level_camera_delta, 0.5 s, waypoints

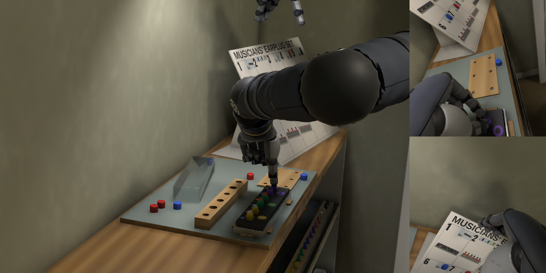R 174 102 1406, 0 100 0, -74 0 68, 96, tips 15 -12 123, 21 106 124, 4 106 125, -13 107 122, -28 104 102. L 145 389 1125, 21 98 4, -4 5 -100, 0, tips 15 -38 124, 17 -55 126, 7 -44 68, -10 -41 60, -21 -40 55. Camera 446, 1 27 96, 100 -3 0

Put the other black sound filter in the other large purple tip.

R500500500 L500502500t501495498i501505498m500500500r500500500l500500500
